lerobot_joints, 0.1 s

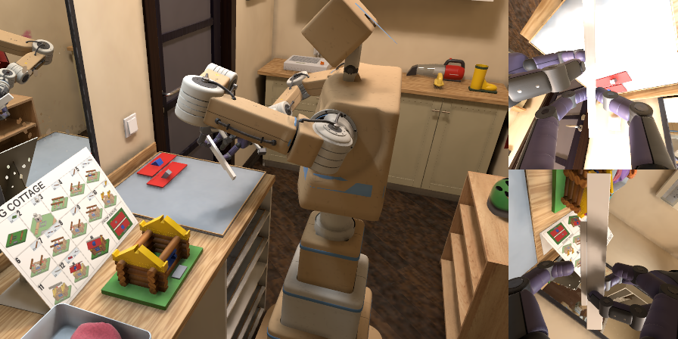R joints 68 43 -100 125 8 -26 35, 396 0 242, 48 84 -26, -32 44 84, 45, tips 0 -31 130, 0 30 131. L joints 109 15 -96 105 -56 -4 59, 430 -10 270, 31 -46 -83, 59 78 -21, 3, tips 0 8 145, 0 -11 145. Torso joints 521. Base. Camera -72 1115 841, 26 -84 -48, -95 -31 3
{"right_j1.pos": 67.7, "right_j2.pos": 42.7, "right_j3.pos": -100.4, "right_j4.pos": 125.5, "right_j5.pos": 8.4, "right_j6.pos": -25.6, "right_j7.pos": 34.5, "right_grip.pos": 35, "right_thumb_x.pos": 0.0, "right_thumb_y.pos": -30.9, "right_thumb_z.pos": 130.2, "right_index_x.pos": 0.0, "right_index_y.pos": 30.4, "right_index_z.pos": 131.0, "left_j1.pos": 108.7, "left_j2.pos": 14.9, "left_j3.pos": -96.3, "left_j4.pos": 104.6, "left_j5.pos": -56.4, "left_j6.pos": -4.0, "left_j7.pos": 59.3, "left_grip.pos": 2, "left_thumb_x.pos": 0.0, "left_thumb_y.pos": 8.1, "left_thumb_z.pos": 144.6, "left_index_x.pos": 0.0, "left_index_y.pos": -11.2, "left_index_z.pos": 145.5, "t1.pos": 521.0, "forward.pos": 0.0, "left.pos": 0.0, "turn_left.pos": 0.0}

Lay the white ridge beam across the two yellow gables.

{"right_j1.pos": 69.5, "right_j2.pos": 50.1, "right_j3.pos": -100.5, "right_j4.pos": 131.6, "right_j5.pos": 5.7, "right_j6.pos": -24.7, "right_j7.pos": 35.8, "right_grip.pos": 36, "right_thumb_x.pos": 0.0, "right_thumb_y.pos": -31.7, "right_thumb_z.pos": 130.2, "right_index_x.pos": 0.0, "right_index_y.pos": 30.9, "right_index_z.pos": 130.9, "left_j1.pos": 109.0, "left_j2.pos": 15.0, "left_j3.pos": -96.2, "left_j4.pos": 104.6, "left_j5.pos": -56.7, "left_j6.pos": -3.5, "left_j7.pos": 59.0, "left_grip.pos": 0, "left_thumb_x.pos": 0.0, "left_thumb_y.pos": -21.8, "left_thumb_z.pos": 123.2, "left_index_x.pos": 0.0, "left_index_y.pos": 32.6, "left_index_z.pos": 111.6, "t1.pos": 521.0, "forward.pos": 0.0, "left.pos": 0.0, "turn_left.pos": 0.0}
